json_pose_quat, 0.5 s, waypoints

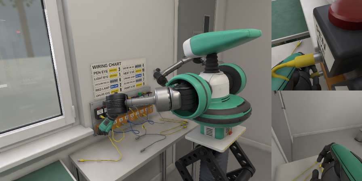R 446 -198 283, 44 -30 -85, -57 -82 0, 10, tips 17 29 106, 17 65 108, 6 43 74, -10 40 66, -21 39 59. L 583 322 87, 44 -20 -87, 10 -96 27, 0, tips 15 -38 105, 18 -60 108, 7 -45 63, -10 -43 56, -22 -42 51. Base. Camera -371 810 666, 74 -61 -27, -65 -76 -5
{"right": {"position": [0.446, -0.198, 0.283], "rotation": [0.081, 0.917, -0.285, 0.266], "gripper": 0.010, "thumb": [0.017, 0.029, 0.106], "index": [0.017, 0.065, 0.108], "middle": [0.006, 0.043, 0.074], "ring": [-0.010, 0.040, 0.066], "little": [-0.021, 0.039, 0.059]}, "left": {"position": [0.583, 0.322, 0.087], "rotation": [0.121, 0.965, 0.078, 0.220], "gripper": 0.000, "thumb": [0.015, -0.038, 0.105], "index": [0.018, -0.060, 0.108], "middle": [0.007, -0.045, 0.063], "ring": [-0.010, -0.043, 0.056], "little": [-0.022, -0.042, 0.051]}, "base": [0.000, 0.000, 0.000]}

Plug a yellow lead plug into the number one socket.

{"right": {"position": [0.448, -0.198, 0.282], "rotation": [0.081, 0.918, -0.285, 0.265], "gripper": 0.011, "thumb": [0.017, 0.029, 0.107], "index": [0.017, 0.066, 0.108], "middle": [0.006, 0.044, 0.074], "little": [-0.021, 0.040, 0.059]}, "left": {"position": [0.583, 0.322, 0.088], "rotation": [0.125, 0.965, 0.078, 0.217], "thumb": [0.020, -0.058, 0.092], "index": [0.023, -0.040, 0.094]}}
